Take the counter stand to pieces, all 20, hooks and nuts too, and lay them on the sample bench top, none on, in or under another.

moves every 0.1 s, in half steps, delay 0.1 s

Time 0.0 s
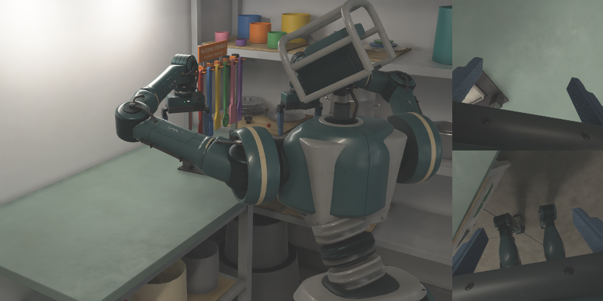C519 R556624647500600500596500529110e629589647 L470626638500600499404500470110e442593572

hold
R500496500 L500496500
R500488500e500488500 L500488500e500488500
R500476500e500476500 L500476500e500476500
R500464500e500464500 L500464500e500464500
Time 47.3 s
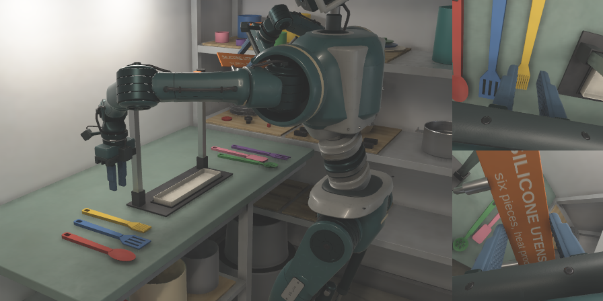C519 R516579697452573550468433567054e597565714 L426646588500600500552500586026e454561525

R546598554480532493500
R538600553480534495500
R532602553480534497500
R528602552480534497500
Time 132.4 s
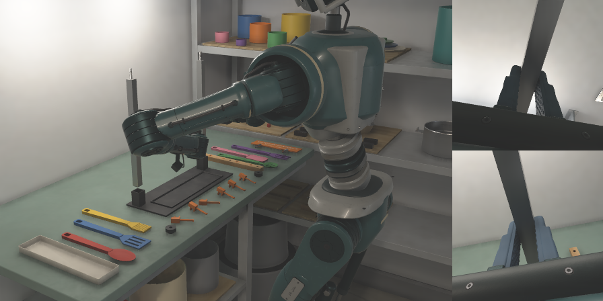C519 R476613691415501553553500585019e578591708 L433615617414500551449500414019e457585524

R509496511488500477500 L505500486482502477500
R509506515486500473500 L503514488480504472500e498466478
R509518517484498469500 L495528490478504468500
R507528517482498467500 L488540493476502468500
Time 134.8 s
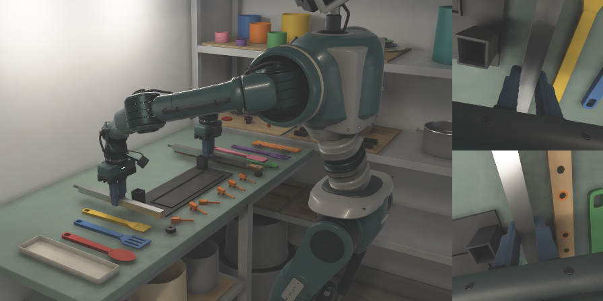C519 R483665703499600500554500584019e555585702 L422667607499600500447500415019e454579545

R500526498 L500528500
R500516500500500500515 L500516500500500500515
R500508502 L500506500
R500502500
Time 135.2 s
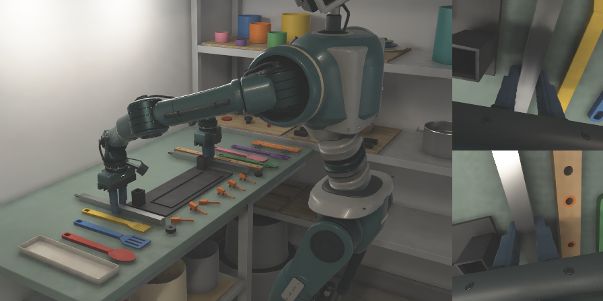C519 R483671703500600500554500584028e553588700 L422673606500600500447500415032e455583548

hold
hold
hold
R500482500 L500482498
R500460500 L498460498e493472487
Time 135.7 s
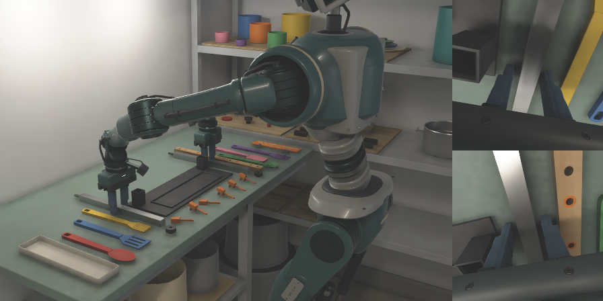C519 R483671703500600500554500584034e553588700 L422673607500600500446500416034e455584548

R500430502e511460519 L498432496e490456477
R502412500e516450523 L503416490e488450469
R510398495e524448526 L511402487e491444457
R519394487500502500535e532448526 L521396486500500500536e493444455
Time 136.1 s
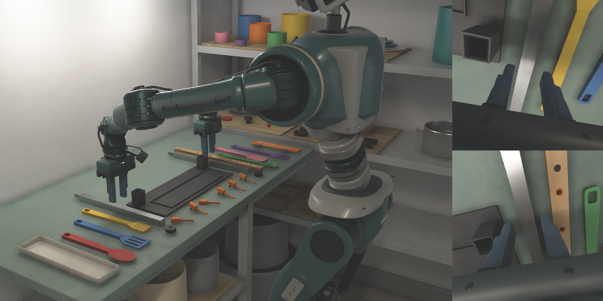C519 R484655703500600500554500584034e557579705 L422658605499600500447500415034e452573541

R525394484 L529394486e497442456
R530404480 L533400486
R527418482498498498500 L529416488
R523436486 L525436492
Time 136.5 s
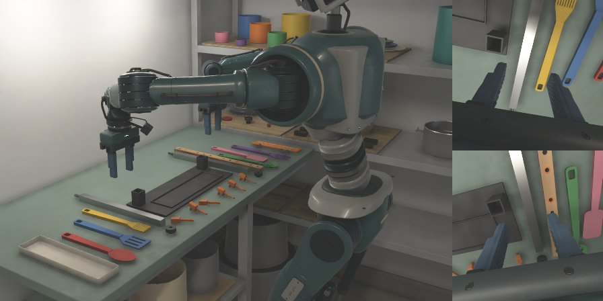C519 R488637700499600501554500584056e563571708 L428639603499600500446500416058e452564534

R515464491 L516464495
R504488498500500500500 L506486498
hold
hold
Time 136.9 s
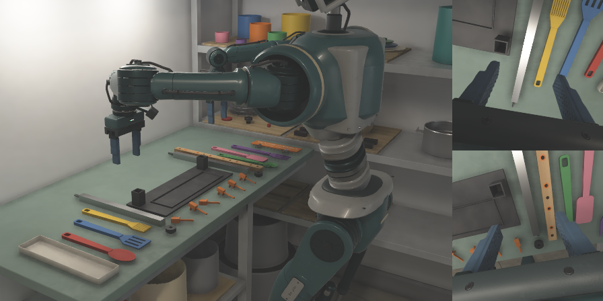C519 R492628698500600500553500585069e566567710 L431630601499600500447500415070e453561530

hold
hold
hold
hold
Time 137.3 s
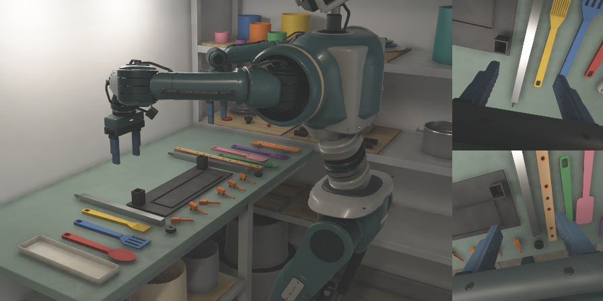C519 R492628698500600500553500585069e566568710 L431630601499600500446500416070e453561531

hold
hold
hold
hold
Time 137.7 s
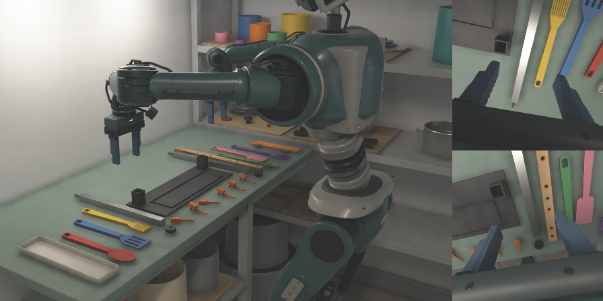C519 R492628698500600500553500585069e566568710 L431630601499600500446500416070e453561531

done
